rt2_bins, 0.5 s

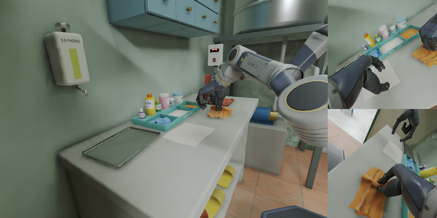R 517 -146 37, 0 0 -100, 1 100 0, 0, tips 15 35 125, 24 48 125, 8 50 126, -10 40 59, -21 40 53. L 483 92 113, 4 -19 -98, -100 6 -5, 42, tips 15 -18 124, 24 -75 125, 6 -75 125, -10 -41 66, -21 -39 59. Base. Camera 250 731 312, 58 -76 -29, -81 -59 -5

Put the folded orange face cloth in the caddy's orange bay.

0 142 124 180 131 127 69 255 128 128 128 128 128 128 128 128 128 127 129 127 128 129 127 128 128 128 128 128 128 144 128 128 128 128 128 128 128 128 128 128 128 128 128 128 128 128 128 128
